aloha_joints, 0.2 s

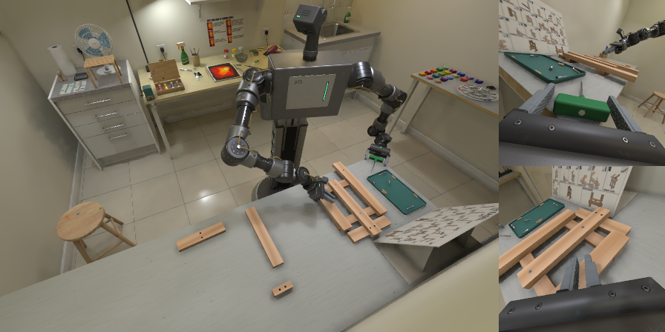R joints 71 22 -110 100 -7 -18 -105, 510 61 90, 28 77 -57, 94 -34 0, 12. L joints -31 60 -54 76 70 52 -113, 222 449 13, 80 -60 -4, -60 -80 0, 97. Torso joints 787. Base. Camera 1090 -366 975, -69 5 -73, 9 100 -2
[-0.540, 1.039, -0.945, 1.330, 1.217, 0.903, -1.966, 0.88, 1.245, 0.384, -1.923, 1.754, -0.128, -0.309, -1.828, 0.11, 0.787, 0.000, 0.000, 0.000]

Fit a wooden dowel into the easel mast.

[-0.540, 1.039, -0.946, 1.330, 1.217, 0.903, -1.965, 0.88, 1.245, 0.384, -1.923, 1.753, -0.128, -0.309, -1.828, 0.12, 0.787, 0.000, 0.000, 0.000]
